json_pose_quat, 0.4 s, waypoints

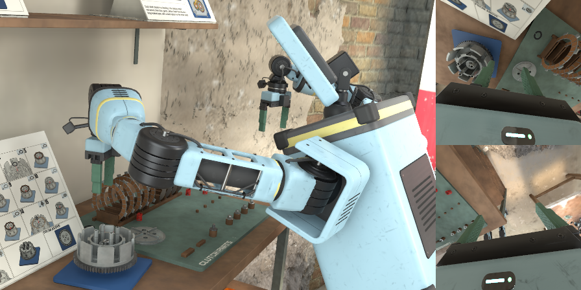R 480 -386 223, 0 0 -100, -16 -99 0, 110. L 536 372 167, -1 0 -100, 35 -94 0, 57. Base. Camera -372 1327 602, 51 -83 -24, -83 -54 9
{"right": {"position": [0.480, -0.386, 0.223], "rotation": [0.001, -0.997, 0.080, -0.001], "gripper": 0.110}, "left": {"position": [0.536, 0.372, 0.167], "rotation": [0.001, -0.984, -0.178, 0.003], "gripper": 0.057}, "base": [0.000, 0.000, 0.000]}

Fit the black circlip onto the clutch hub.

{"left": {"position": [0.561, 0.353, 0.169], "rotation": [0.002, -0.939, -0.343, 0.000], "gripper": 0.053}}
